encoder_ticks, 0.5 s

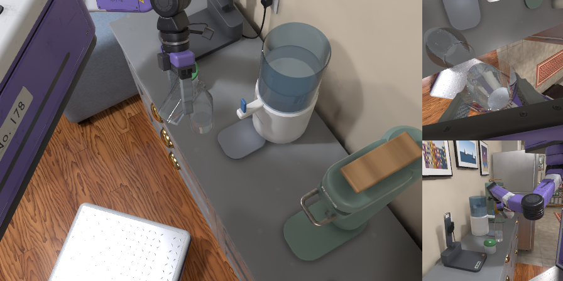R joints 154 -65 -92 119 -101 -91 132, 534 -258 240, -54 -17 -82, -57 -64 51, 69. Torso joints 530. Camera 63 -511 1164, 38 15 -91, 28 -96 -4
3797,1306,1001,3405,894,1010,3548,69,530

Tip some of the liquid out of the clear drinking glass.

3806,1306,997,3385,870,1000,3549,59,530
